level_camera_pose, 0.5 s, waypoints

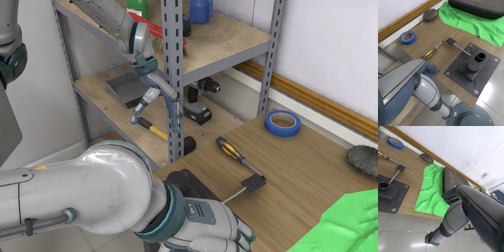R 22 438 267, 0 100 0, 96 0 27, 93, tips 15 -10 122, 21 103 119, 4 105 123, -13 105 119, -28 101 98. L -83 535 689, -27 84 -46, -91 -39 -17, 93, tips 15 10 122, 21 -103 119, 4 -105 123, -13 -106 119, -28 -102 98. Camera 684, 0 62 79, 100 0 0
R506610317500600500596500527093t500500500i500500500m500500500r500500500l500500500 L479634422473584454409461483093t500500500i500500500m500500500r500500500l500500500

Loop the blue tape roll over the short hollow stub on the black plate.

L520641434505599489413499451093
